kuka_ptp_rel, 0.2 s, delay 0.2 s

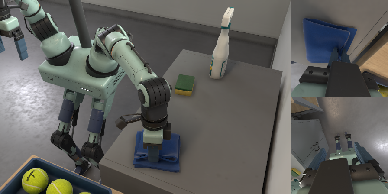R joints -46 19 0 81 -20 89 46, 296 23 1095, 0 0 -100, 0 -100 0, 94. L joints 21 41 -45 40 23 84 58, 369 582 931, 2 2 -100, 94 33 2, 16. Torso joints 280. Camera 872 791 1581, -71 -33 -63, -43 91 0

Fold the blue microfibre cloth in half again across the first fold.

L: PTP_REL {A1 -0.52, A2 -2.07, A3 -0.30, A4 -1.49, A5 -0.68, A6 1.80, A7 0.35}
L: GRIP(22.2)
